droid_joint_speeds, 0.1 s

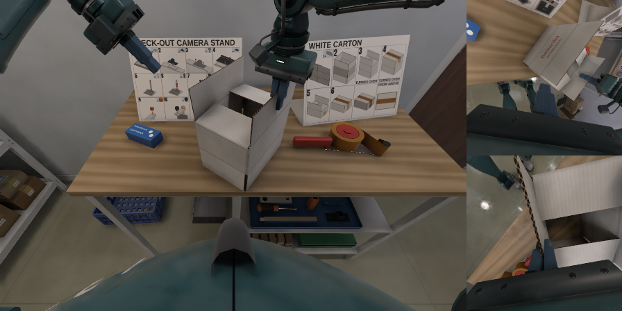R joints 123 19 -123 81 -55 77 82, 516 -105 1090, 0 0 -100, 56 83 0, 3. L joints 87 37 -57 68 107 -101 33, 549 180 1165, -4 -57 -82, -6 -82 57, 0. Torso joints 428. Base. Head 0 48. Camera 108 0 1354, 67 0 -74, 0 -100 0

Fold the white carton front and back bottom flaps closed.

[-0.07, 0.03, 0.04, -0.11, -0.05, 0.06, -0.35, 1.00, 0.00, 0.00, 0.00, 0.00, 0.00, 0.00, 0.00, 0.99, 0.000, 0.000, 0.000, 0.00, 0.00, 0.00]
